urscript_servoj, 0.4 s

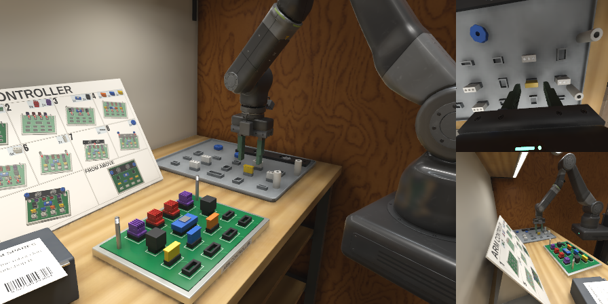R joints -9 48 92 0 39 81, 544 13 58, 0 0 -100, -95 -33 0, 47. Torso joints 486. Base. Camera -105 638 375, 73 -61 -32, -63 -78 4
servoj([-0.1631, 0.8388, 1.6110, -0.0056, 0.6880, 1.4051])
rq_move(146)
set_torso([0.486])
set_base([0.000, 0.000, 0.0000])

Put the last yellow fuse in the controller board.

servoj([-0.1667, 0.8632, 1.6134, -0.0081, 0.6604, 1.4094])
